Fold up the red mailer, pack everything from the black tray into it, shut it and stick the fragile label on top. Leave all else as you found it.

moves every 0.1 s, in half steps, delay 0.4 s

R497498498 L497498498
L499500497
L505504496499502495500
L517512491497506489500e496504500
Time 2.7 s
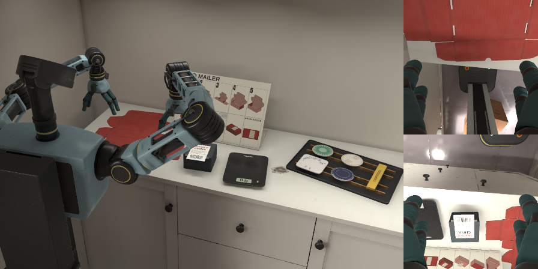C531 R478695581502600500403502524112t519434631i519566631m481566631r481434631e500645507 L394710650499600500597501474112t519566631i519434631m481434631r481566631e334677610

L531520486496510479500e490504501
L547526479492512470500e486506501
L564532470487514458500e483514502
L579536460483514449500e477520500
L589534450479512437500e471524502
L599530442474508429500e469526501
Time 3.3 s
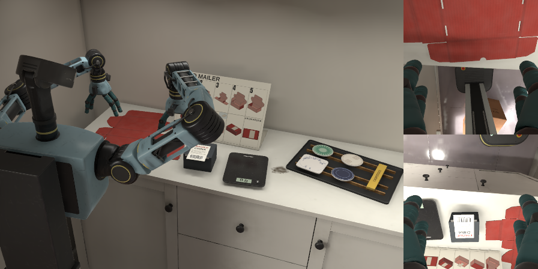C531 R478695581501600500403502524112t519434631i519566631m481566631r481434631e500645508 L397712649505600498596495471112t519566631i519434631m481434631r481566631e333677610

Re500502504 L602520436467500421500e462528499
Re500500504 L602508439464490414500e459532499
L595496449457474410500e453536498
L583488469452458412500e452538495
L567476497442438416500e447534492
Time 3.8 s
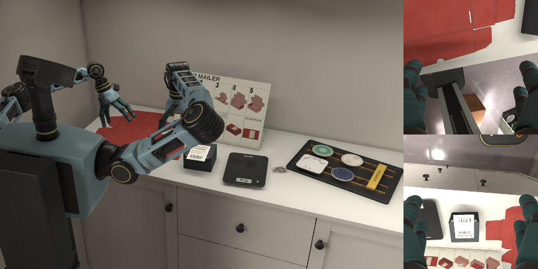C531 R478695581501600500403501524112t519434631i519566631m481566631r481434631e500645508 L413719641535592486586462466112t519566631i519434631m481434631r481566631e329680610

Re499498502 L553454528430418422500e454530492
L539420560411400425500e458520492
L524388583389388429500
L499382597369384431500
L472400600354384434500
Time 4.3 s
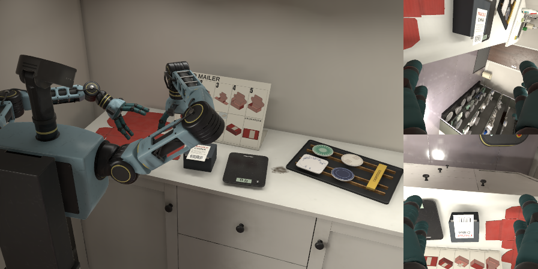C531 R478695581501600500403501524112t519434631i519566631m481566631r481434631e500645508 L436717631586547478548412503112t519566631i519434631m481434631r481566631e320686610

L445440591348388439500
L420492569347390448500
L401542547351390462500
L384588528363390485500
L379616518380400516500
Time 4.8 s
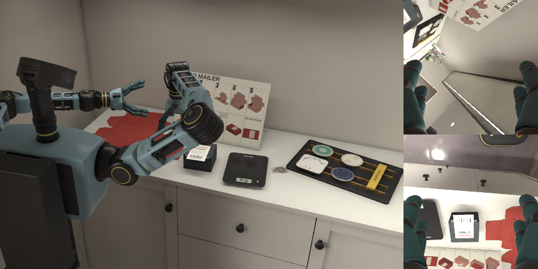C531 R478695581501600500403501524112t519434631i519566631m481566631r481434631e500646508 L440695649595506532477444579112t519566631i519434631m481434631r481566631e314687609

L382624508396420544500
L394612496409444561500
L405588480416464562500e540460507
L419562460420480558500e541458505
L430538445424490551500e544456505
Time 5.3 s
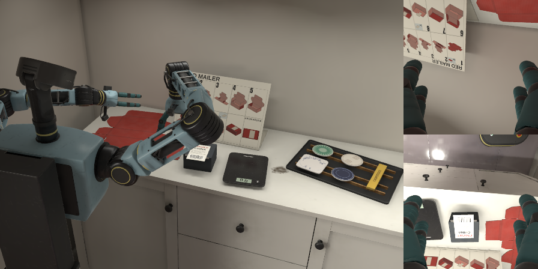C531 R478695580501600500403502524112t519434631i519566631m481566631r481434631e500646508 L423703660561538569421519559112t519566631i519434631m481434631r481566631e312685608

R498500496 L444518437429498542500e538462501
L457500435434502534500e537468500
L466490439442506524500e532472500
L477484445451506518500e526478499
L482480455461506512500e522482499
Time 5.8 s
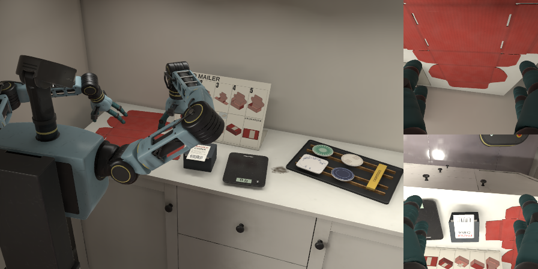C531 R478695581502600500403502524112t519434631i519566631m481566631r481434631e500645508 L402724656516590540403506525112t519566631i519434631m481434631r481566631e319677609

L488484465472506509500e519488499
L492488477481504505500e510494499
Le509498501
hold
hold
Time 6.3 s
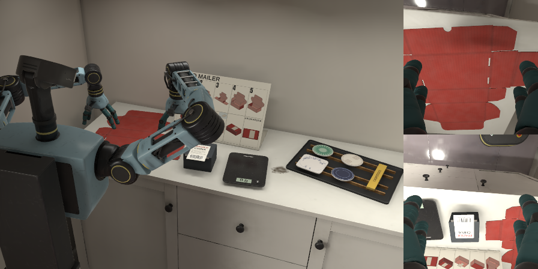C531 R478695581502600500403502524112t519434631i519566631m481566631r481434631e500645508 L396723644503600506404501528112t519566631i519434631m481434631r481566631e324672609

hold
hold
hold
L497498498
L495498497
hold
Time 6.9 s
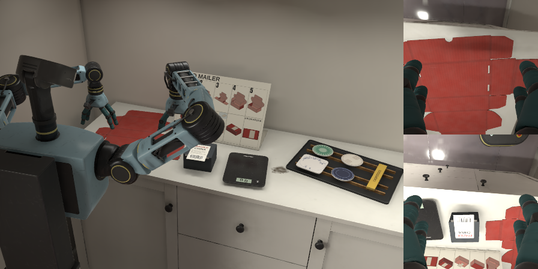C531 R478695581501600500403502524112t519434631i519566631m481566631r481434631e500645508 L396722642501600500404501529112t519566631i519434631m481434631r481566631e325671609

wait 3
R491500499501498505500
R480504502506492517500e505508496
R463508508512486535500e511520488
R443508515521478556500e519532483
R420498526533472575500e526548478
R406480538548470593500e533564475
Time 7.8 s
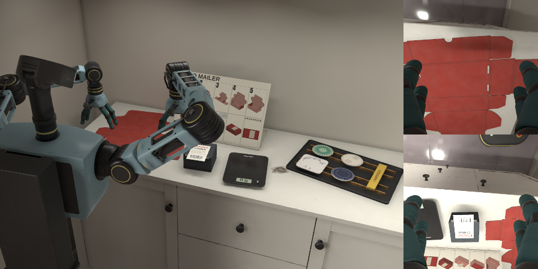C531 R478695581501600500403501524112t519434631i519566631m481566631r481434631e500645508 L395722642501600500404501529112t519566631i519434631m481434631r481566631e325671609

R397452554564472609500e537582475
R402418570580482621500e541602482
R420384586592498628500e539614488
R454364603599518629500e537628503
R496364618591542627500e533638524
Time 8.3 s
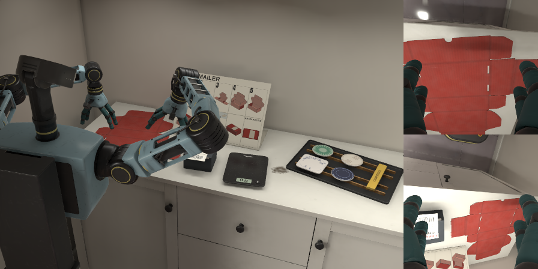C531 R466695585464592512407463506112t519434631i519566631m481566631r481434631e504652504 L395722642501600500404501529112t519566631i519434631m481434631r481566631e325671609

R532394636570564619500e525646540
R548452653538578605500e516644565
R529530660498580582500e502634589
R476610657458566552500e490620610
R410672640427542513500e478604626
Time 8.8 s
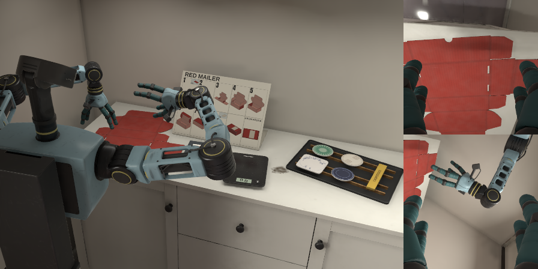C531 R451672603414517548462415463112t519434631i519566631m481566631r481434631e511673502 L395722642501600500404501529112t519566631i519434631m481434631r481566631e325671609

R371694608415516476500e468576634
R371676571415494444500e466540631
R396638537425478422500e467504620
R421600505435460413500e468478611
R434568474443444411500e469460602
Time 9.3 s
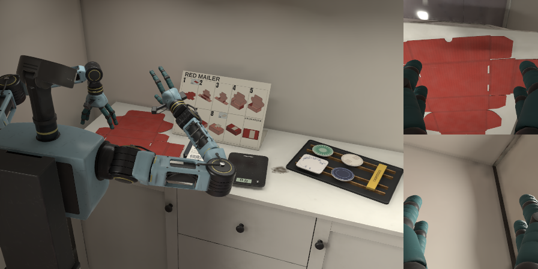C531 R457671632447474581493406466112t519434631i519566631m481566631r481434631e512698518 L396722642501600500404501529112t519566631i519434631m481434631r481566631e325671609

R444546445448432419500e466450594
R456534424448426426500e469438581
R478532414445434436500e470434568
R507534416442454448500e480428546
R531534426443478458500e487430530
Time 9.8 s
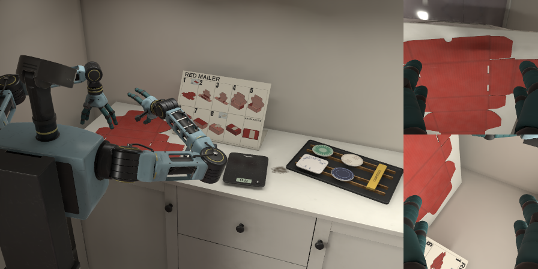C531 R435705644446543572450414514112t519434631i519566631m481566631r481434631e506701541 L395722642501600500404501529112t519566631i519434631m481434631r481566631e325671609

R546532441450496466500e494440515 Le503502499
R548526456459506471500e497454505
R540518468470508480500e494464506 L499498497
R528512479480508486500
hold
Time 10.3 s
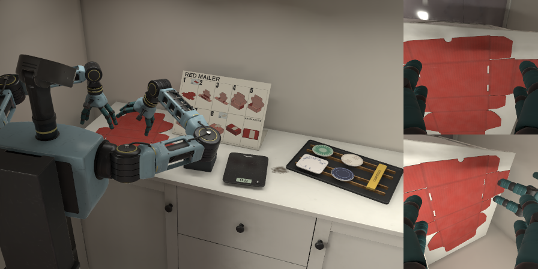C531 R432714628452584527415448512112t519434631i519566631m481566631r481434631e502688552 L395722642501600500404501529112t519566631i519434631m481434631r481566631e324671609

hold
hold
hold
hold
hold
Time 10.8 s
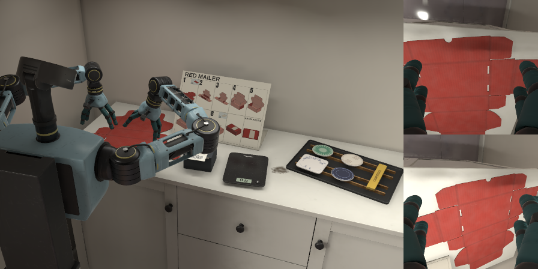C531 R440718621465593510410463524112t519434631i519566631m481566631r481434631e502682552 L395722642501600500404501529112t519566631i519434631m481434631r481566631e325671609

hold
R497498498
R496498495
hold
R498498496
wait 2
B502498501
B509490502
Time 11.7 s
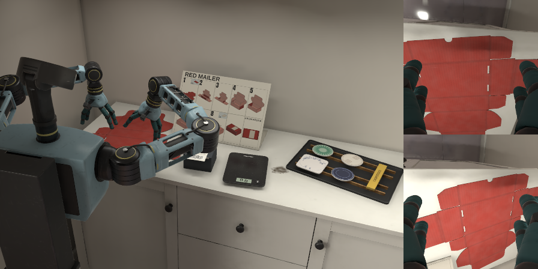C531 R440718621465593510410464525112t519434631i519566631m481566631r481434631e502681552 L395722642501600500404501529112t519566631i519434631m481434631r481566631e325671609

B519480505
B528470508
B535463510
B540457511
B543455512
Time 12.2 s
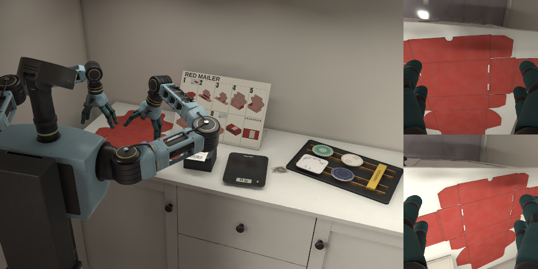C531 R441717622466593510410464525112t519434631i519566631m481566631r481434631e504681554 L396721643502600500404501528112t519566631i519434631m481434631r481566631e326671610

B543455512
B539459511
B534464509
B526472507
B517482505
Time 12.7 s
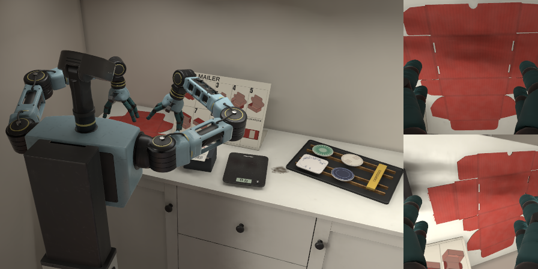C531 R463718639465593508409464521112t519434631i519566631m481566631r481434631e525681572 L418722659501600500403501525112t519566631i519434631m481434631r481566631e346672621

B507492502
hold
hold
hold
hold
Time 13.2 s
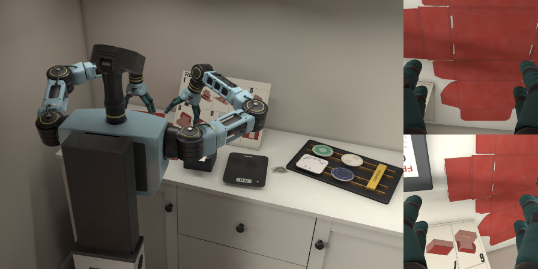C531 R478718652464593507409464519112t519434631i519566631m481566631r481434631e544681588 L432722670500600500402501522112t519566631i519434631m481434631r481566631e362671632

hold
hold
hold
hold
R494508506t500512500i500488500m500488500r500512500 L479508504500500496500t500488500i500512500m500512500r500488500
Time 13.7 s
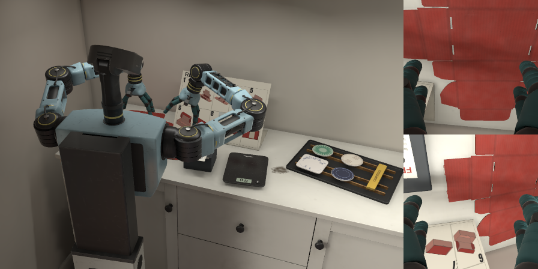C531 R477718652465593507409464519112t519434631i519566631m481566631r481434631e544681588 L431722670501600500402501522112t519566631i519434631m481434631r481566631e363671632

R490520517 L461520515500500493500
R482536531t500511500i500489500m500489500r500511500 L431536532496500486500t500489500i500511500m500511500r500489500
R473550542t500511499i500490499m500490499r500510499 L406548543497500482500t500489499i500510499m500510499r500490499
R467562553502500501500t500511500i500489500m500489500r500511500 L389556551497500477500t500489500i500511500m500511500r500489500
R462568557t500511500i500489500m500489500r500511500 L381560554495500476500t500489500i500511500m500511500r500489500e421544477
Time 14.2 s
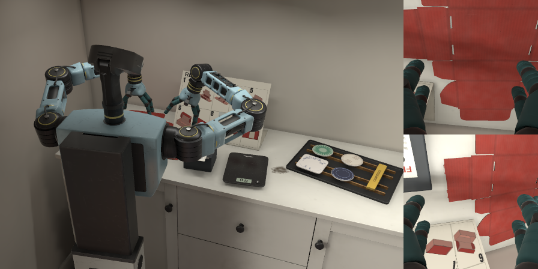C531 R477719652465593507409464519103t519441632i519560632m481560632r481440632e544681588 L430722670502600500403502522103t519559632i519440632m481440632r481560632e362672632

R460574560501500503500t500512500i500488500m500488500r500512500 L380558555496500475500t500488500i500512500m500512500r500488500e431540476
R461574563t500512500i500489500m500489500r500511500 L381556558496500475500t500488500i500511500m500511500r500489500e444534477
R461576563502500504500t500512500i500489500m500489500r500511500 L381558558498500476500t500488500i500511500m500511500r500489500e455540481
R463576564t500512500i500488500m500488500r500512500 L378560559498500476500t500488500i500512500m500512500r500488500e468540484
R465576561t500512500i500488500m500488500r500512500 L377560556497498477500t500488500i500512500m500512500r500488500
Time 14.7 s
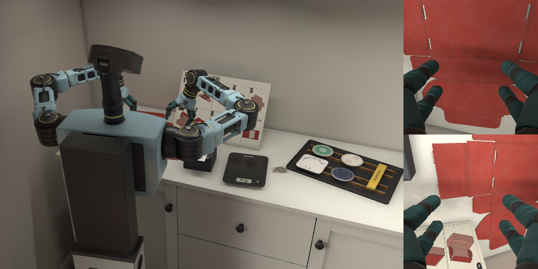C531 R471729662464593507409463519070t519458631i519544631m481544631r481456631e538685595 L412732680515599497404516522070t519542631i519456631m481456631r481544631e348679629

R468574555t500513500i500487500m500487500r500513500 L378560554497498477500t500487500i500512500m500512500r500487500
R474570545t500513500i500487500m500487500r500513500 L393560549498498480500t500487500i500513500m500513500r500487500
R482564531t500506500i500487500m500487500r500513500 L412562539498500483500t500494500i500513500m500513500r500487500
R488558516t500506500i500494500m500494500r500506500 L444564525500500488500t500494500i500511500m500511500r500494500
R494550506i500494500m500494500r500506500 L472562512i500506500m500506500r500494500
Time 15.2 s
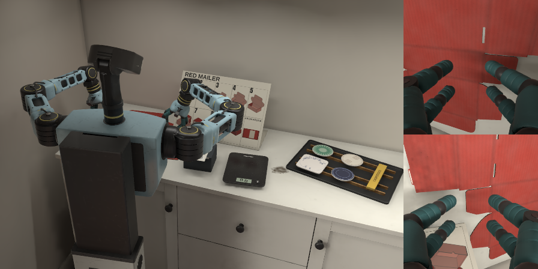C531 R464744675462592506409462518033t519477631i519527632m481527632r481473632e527691604 L389743692532594494408533521034t519522631i519473631m481473631r481527632e338687625

R496542500t500504499i500495498m500495498r500505498 L496554500t500496499i500504498m500504498r500495498
R494532499t500507497i500489496m500489496r500511496e487508502 L507540495t500499500i500502500m500502500r500496500
R492522498502500501500t500500499i500498500m500498500r500502500 L513524494i500501500m500501500r500498500
R488512500t500498501 L516512493
R484504500 L518504492
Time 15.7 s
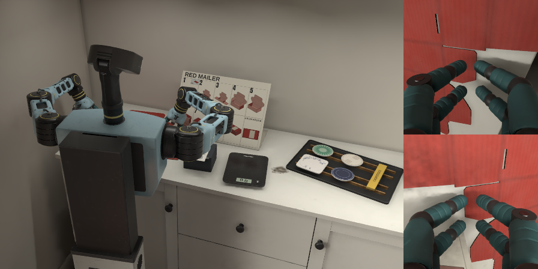C531 R460757680462592507409462518008t519489631i519513632m481513632r481487632e518698608 L375756699542591492412542520007t519511631i519488631m481488631r481513632e342694627

R484502500 L519498490
R487500499 L516496493
R491498499 L513496494
R491494499 L509492496t500499499
R492486498501500503500 L508484498r500498499
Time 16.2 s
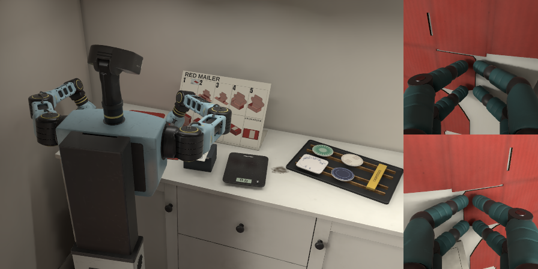C531 R458760681462592508410461518004t519490631i519510631m481510631r481490631e516699609 L377760698541591492412542521005t519510631i519489631m481489631r481511631e343697627

R492478498502500508500t500502499 L506476497500500493500
R493470496503500515500r500503499 L507468495497500485500t500496499r500496499
R493464496504500521500t500505498r500505498 L513462494496500479500t500495498r500495498
R488460497505500524500 L518460492495500476500r500494498
R481458501505500524500t500506498r500506498 L526458492495500476500t500494498
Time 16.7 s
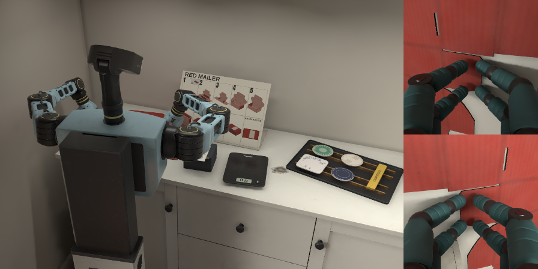C531 R457759681462592508410461518008t519487632i519510631m481510631r481486632e515698609 L378759698541591493411542520008t519514632i519489631m481489631r481514632e343696626

R471456502505500524500t500507498r500507498 L535460492495500476500t500494498r500493498
R459460506503500518500r500507498 L547464490497500482500t500496498i500504498m500504498e504492505
R449468508r500506498 L557470489t500495498i500509496m500509496r500491496
R441478510 L563478488i500508497m500508497r500494498
R436486511 L565484487r500497499
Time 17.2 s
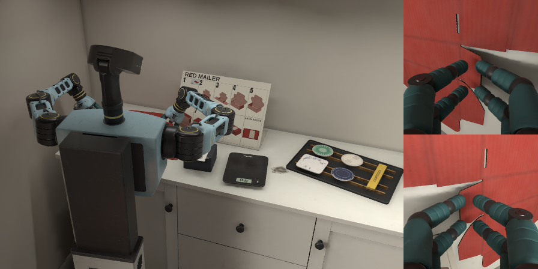C531 R455752681451587510415450517007t519487631i519510631m481510631r481487632e519699608 L380751698552585491417553519007t519512631i519489631m481489631r481512631e342696626

R434496510t500498501r500498501 L565496484t500501501i500504499
R434508510t500496502r500497502 L565506484i500503499m500503499
R439522509t500495502r500495502e443504515 L560520484t500504502i500496501m500496501r500504502
R448536507t500494503r500495503e445510512 L552532486i500496501
R514496496t500493503r500493503e508498498 L491496499t500505503m500497501
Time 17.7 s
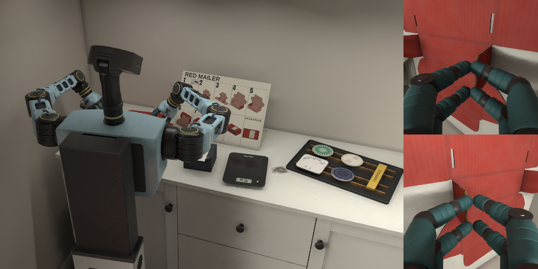C531 R445746683446583511418445516000t519495629i519510631m481510631r481495629e514698609 L391745696557582490420558518000t519507629i519494629m481493630r481506629e342694626

Rt500491503r500492503e524500495 Lt500506503r500505502
Rt500496501 L472478505r500505502
Rt500500499r500498501 Lt500500499r500503501
Rt500502499r500500499 Lt500499499r500501500
Rr500502500 Lr500499500
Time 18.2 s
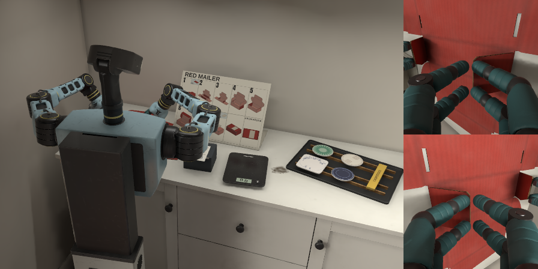C531 R437748685446583511418445516005t519490631i519511631m481510631r481491631e505699612 L398747694557581490421558518004t519510631i519490630m481490631r481508630e343695627

Rr500502499
hold
R498502496e490494501 L505502496e510494503
R478526499 L530526492r500499499
R454554503499500502500 L558554487
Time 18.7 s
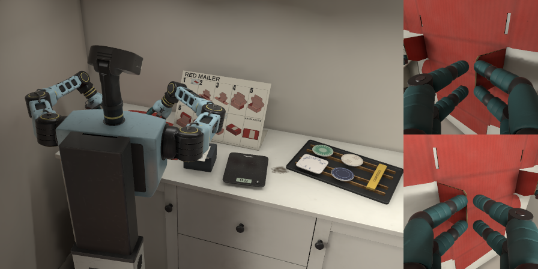C531 R440746684446583511418445516006t519489631i519511631m481510631r481488632e510698611 L395745695557581490421558518005t519511631i519490631m481490631r481512631e341694626

R451566504 L563566488
R463558504 L547558490
R479540500502500501500 L527538493
R490522497 L513520494502500501500
R502492497502500497500 L503492495501500503500
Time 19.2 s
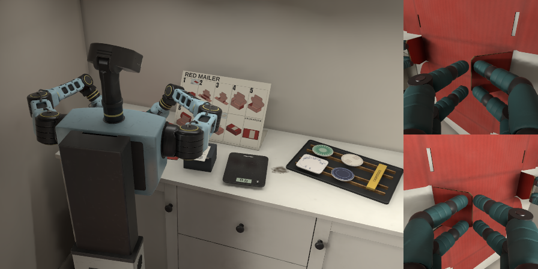C531 R436751685445583511419444516005t519489631i519511631m481510631r481490631e506698612 L400750694557581490421558518005t519511631i519490631m481490631r481510631e343695627

R510462494500500493500 L491462495500500507500
R528430484499500490500 L469430494503500511500t500499501
R548412465497500485500e562448497 L444412486503500515500e460450486
R567412440498500483500e592446484 L416410470503500518500e435450472
R578426413497500482500e609450471 L398422448503500518500e419452453
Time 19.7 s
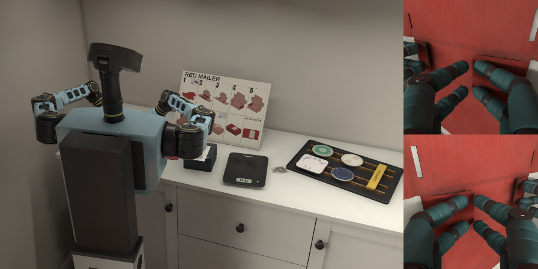C531 R432756686446583511418444516005t519490631i519511631m481510631r481490631e500702612 L404756693557582490420558519005t519511631i519490631m481490631r481510631e346698627

R574458388496500484500e611468460 L395458423502500517500t500501499
R559490375495500485500e602482453 L405492405503502515500
R545512383494498487500 L424514407499502513500
R530516404494498490500 L444516421501502510500
R520514438 L467512449499500506500
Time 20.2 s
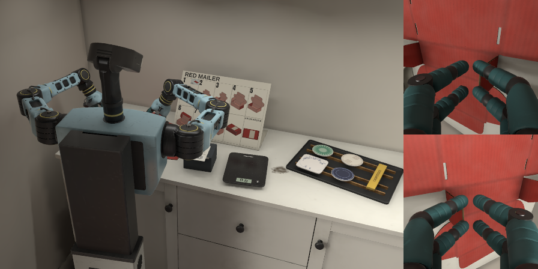C531 R443742677454588511413453517005t519489631i519511631m481510631r481490631e514693610 L390741689548588492415548520004t519510632i519490631m481490631r481510631e336690623

hold
hold
hold
L500500496
L500498496
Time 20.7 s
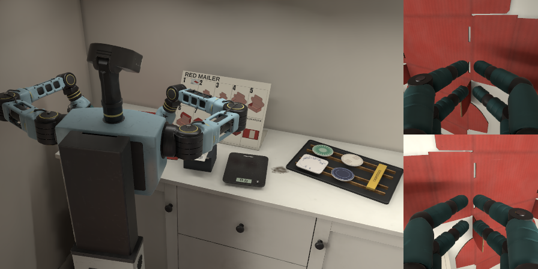C531 R450743658461592509410460518005t519489631i519511631m481510631r481490631e530691602 L377742674541591494411542520005t519511631i519490631m481490631r481510631e320688609

hold
R502498497
R504498498 L504498498
R505498496
hold
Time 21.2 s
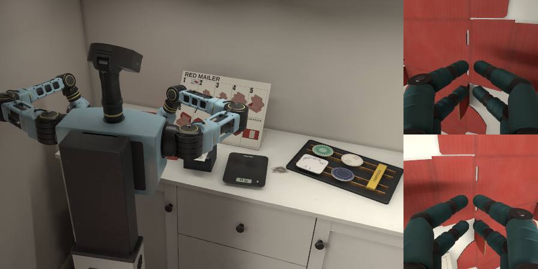C531 R450743657461592508410461518005t519489631i519511631m481510631r481490631e531691601 L377743674541591493411541520005t519511631i519490631m481490631r481510631e319688608

hold
hold
hold
R504506477 L491504479
R504512454 L481512457
R504524417 L464524423
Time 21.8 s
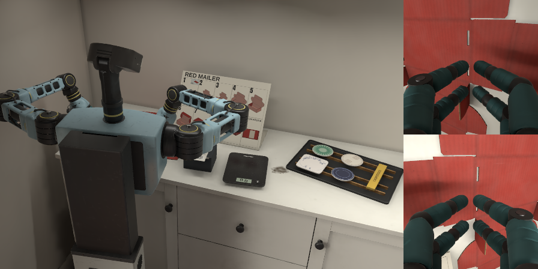C531 R451743657461592508410461518005t519489631i519511631m481510631r481490631e531691601 L377743674541591493411541520005t519511631i519490631m481490631r481510631e319688608

R502532393 L453534398
R503542384500500500500e543510458 L448542391
R502548393 L453548398
R500554424 L468556428
R497558457 L485560459
R497554482 L498554483
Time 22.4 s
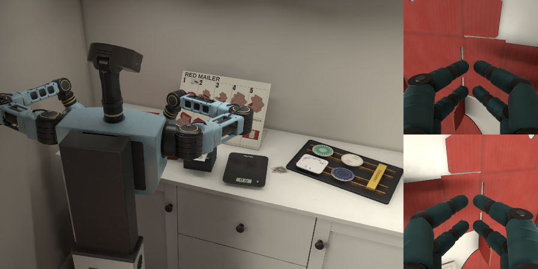C531 R451746647461592508410461518005t519489631i519511631m481510631r481490631e536692597 L372746665541591493411541520005t519511631i519490631m481490631r481510631e314688600

R493542496 L507542492
R491526499 L510526494
R487512502 L516512493
R486504501 L517504494
R484500500 L519500495
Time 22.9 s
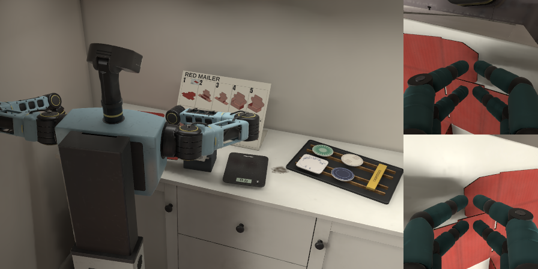C531 R451757633461592508410461518005t519489631i519511631m481510631r481490631e540696592 L366757651541591493411541520005t519511631i519490631m481490631r481510631e308688589

R488498500 L516498496
R490498501
R492492502t500502500 L512494495t500498500r500499500
R494486503t500503500 L509486496t500497500
R495476501502500508500t500505499r500505499 L509478496498500492500r500496500
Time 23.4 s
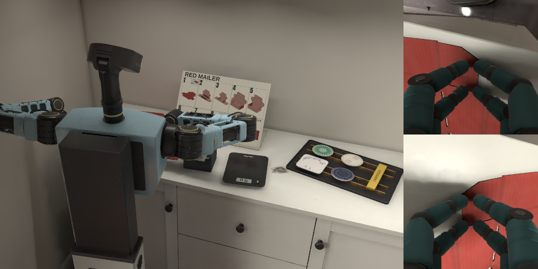C531 R448760633462592508410461518006t519489631i519511631m481510631r481489631e538697593 L368760651541591493411541520005t519511631i519490631m481490631r481511631e309689590

R496468500503500515500 L509470496497500485500t500494499
R492464498504500521500t500508498r500508498 L513464494496500479500r500493498
R487460499505500524500t500509497 L517460491495502476500t500492498r500492498
R477460500507500525500r500509497 L526458492496500475500t500490497r500491497
R468460503507500525500t500510496r500509497 L535460492496500475500r500490497
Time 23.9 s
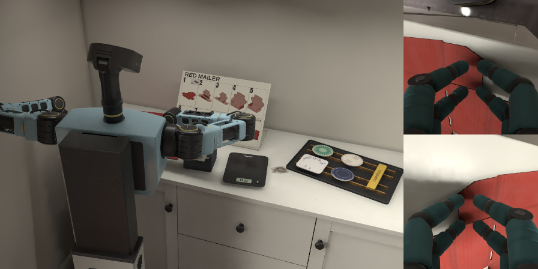C531 R447758634462592507410461518010t519485633i519511631m481510631r481485632e538697594 L369759651541591493411541520009t519515632i519490631m481490631r481515632e309689590

R458464505505500519500t500510497r500509497 L547466490t500489496r500489496
R447470508t500507498r500507498e475496527 L557472489t500491497r500490497
R441478510r500502500e467494537 L565480487
R441484510t500499501r500499501 L566486485t500501501r500501501
R439494509t500497502r500497502 L566496485499500497500t500503502r500503502
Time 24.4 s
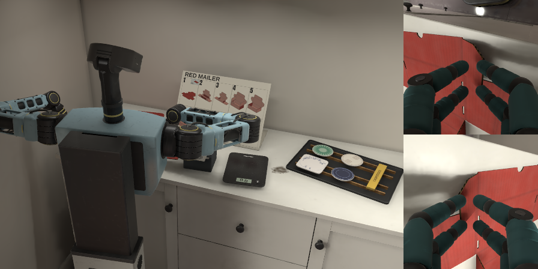C531 R445750634450586510416449517005t519489631i519511631m481510631r481489631e541696591 L371750650552585491417553519007t519513632i519490631m481490631r481513632e308687588

R438504508t500496502r500496502 L565506484t500505502r500505502
R443518506t500495502r500495502 L559520486t500506502r500506502
R450530506t500496501r500496501 L554532487t500506502r500507502
R460540505r500497500 L542542487t500507503r500507503e512506528
R469544505r500498500 L532548489t500508503r500508503
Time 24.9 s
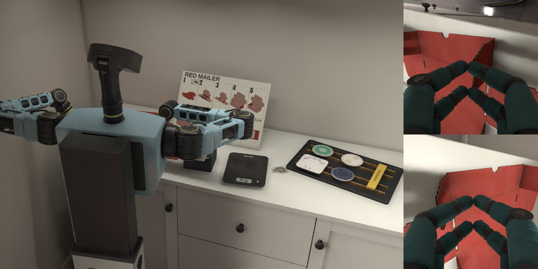C531 R434746637446583511418445516000t519495630i519511631m481511631r481495630e535696597 L383746648556582490420557519000t519503629i519489631m481489631r481503629e309688590

R477542503 L524544491t500503501
R484538500 L519540490t500500499
R490530497 L514532492
R497518498 L507518495t500499500
R501488498499500497500 L499488497501500503500
